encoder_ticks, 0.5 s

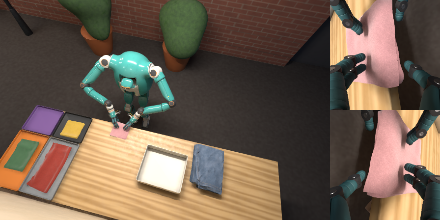R joints 45 45 -65 111 -156 45 -117, 455 -32 796, 52 50 -69, 72 17 67, 74, tips 0 -46 146, 12 45 146, -12 45 146. L joints 45 51 -66 113 -153 41 -119, 454 65 796, 51 -50 -70, -73 17 -66, 75, tips 0 46 145, 12 -45 147, -12 -45 146. Torso joints 486. Base. Camera 1098 512 2483, -48 -6 -87, -23 97 5
2562,2559,1308,3315,272,2562,713,74,0,-46,146,12,45,146,-12,45,146,2559,2625,1302,3332,311,2518,697,75,0,46,145,12,-45,147,-12,-45,146,486,0,0,2048

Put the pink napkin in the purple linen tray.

2592,2558,1305,3284,310,2545,697,75,0,-47,146,12,45,146,-12,45,146,2593,2623,1297,3298,353,2502,679,75,0,46,145,12,-45,146,-12,-45,146,486,0,0,2048
